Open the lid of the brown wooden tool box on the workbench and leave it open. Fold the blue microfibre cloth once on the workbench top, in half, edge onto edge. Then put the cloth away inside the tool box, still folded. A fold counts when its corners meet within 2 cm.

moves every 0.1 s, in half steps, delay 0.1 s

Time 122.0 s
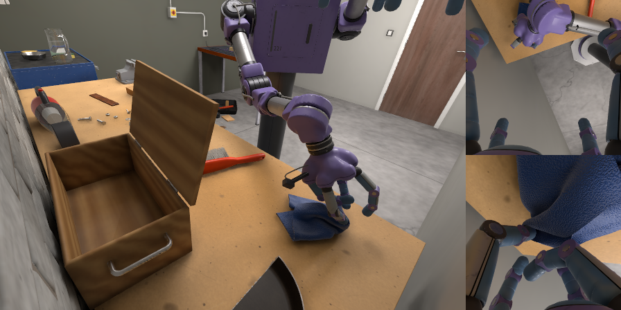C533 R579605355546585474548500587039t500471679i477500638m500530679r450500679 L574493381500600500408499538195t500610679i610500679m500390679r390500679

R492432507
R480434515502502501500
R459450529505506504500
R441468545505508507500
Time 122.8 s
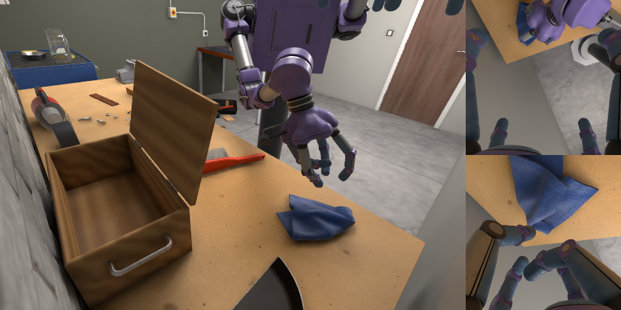C533 R561587368539588473556501583039t500471679i477500638m500530679r450500679 L574493381499600500408499538195t500610679i610500679m500390679r390500679

R452498535507506508500
R466500524506504505500
R483502512
hold
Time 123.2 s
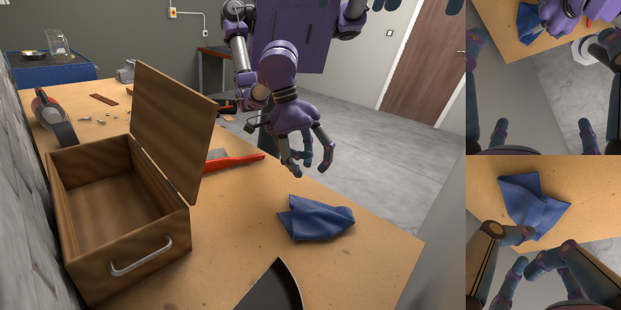C533 R552586375534590474560500580039t500471679i477500638m500530679r450500679 L574493381499600500408499538195t500610679i610500679m500390679r390500679

hold
R500500500t500509501m500493500
hold
Rt500509501m500493500
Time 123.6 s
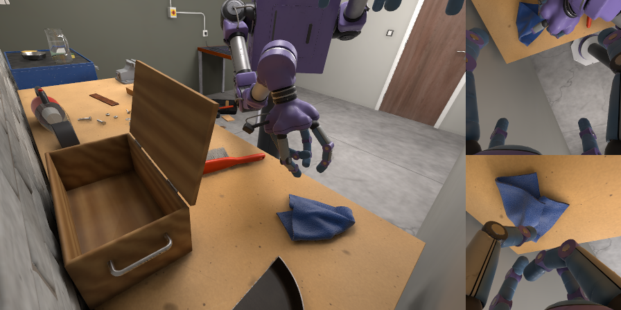C533 R552586375534591475560500580033t500475680i477500638m500527679r450500679 L574493381500600500408500538195t500610679i610500679m500390679r390500679

Rt500511499m500493500
Rm500493500
Rm500493500
Rm500493499
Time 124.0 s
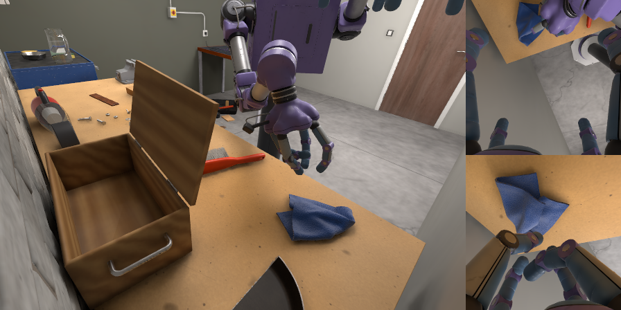C533 R552586375534591475560500580012t500487679i477500638m500519680r450500679 L574493381500600500408500538195t500610679i610500679m500390679r390500679

Rm500494499
hold
Rm500498500
hold
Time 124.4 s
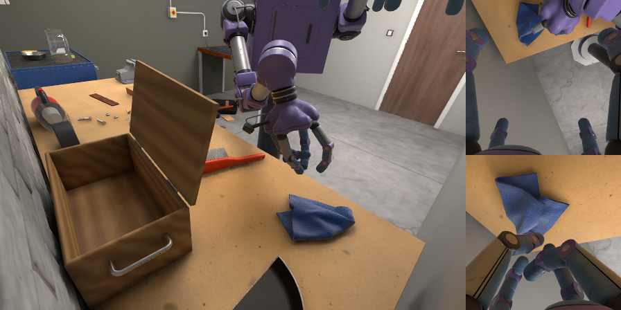C533 R552586375534591475560500580005t500488679i477500638m500512679r450500679 L574493381500600500408500538195t500610679i610500679m500390679r390500679

hold
R500508500497498496500
R500518500495496493500
R500530500491492487500
R500538500489488481500
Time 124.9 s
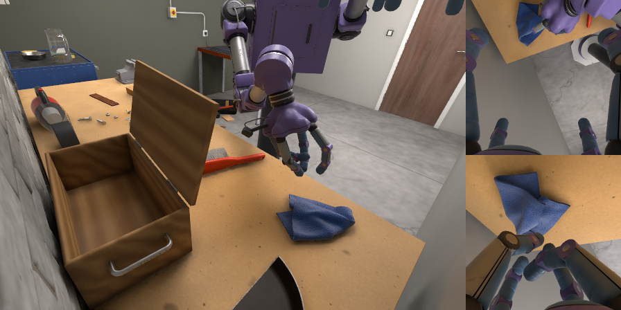C533 R552589375537589473558500581005t500488679i477500638m500512679r450500679 L574493381500600500408499538195t500610679i610500679m500390679r390500679

R502544501487486476500
R503548499485486475500
R501550498485486475500
R500548500486486478500
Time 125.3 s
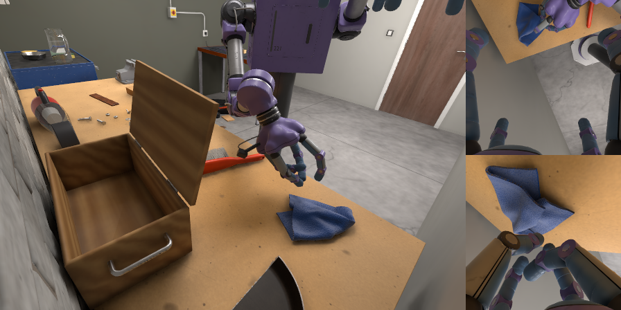C533 R553598375554579470549499587005t500488679i477500638m500512679r450500679 L574493381499600500408499538195t500610679i610500679m500390679r390500679

R500544500487490481500
R500542500492494485500
R500540500495496491500
R500538500496498494500
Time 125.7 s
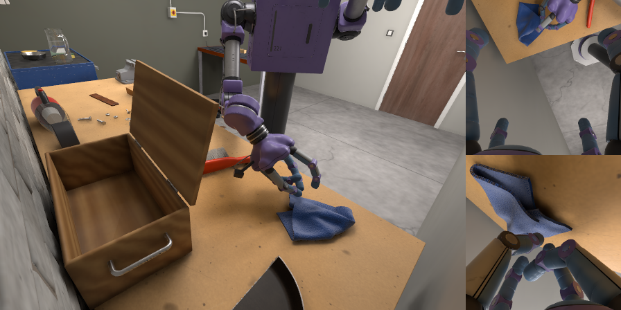C533 R554607375565570470543500590005t500488679i477500638m500512679r450500679 L574493381499600500408499538195t500610679i610500679m500390679r390500679

R502534501
R499530502
R500518500
hold
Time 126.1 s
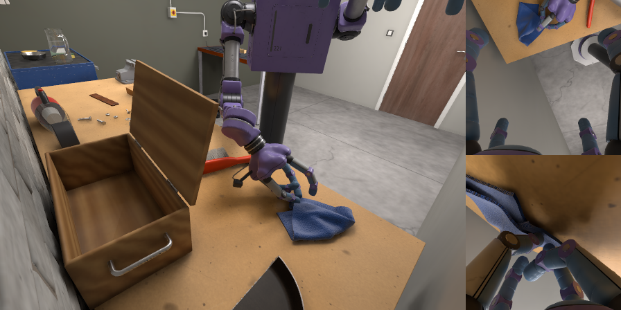C533 R554613375566568469542500591005t500488679i477500638m500512679r450500679 L574493381500600500408500538195t500610679i610500679m500390679r390500679

hold
R505502507
R512502517
R519502525
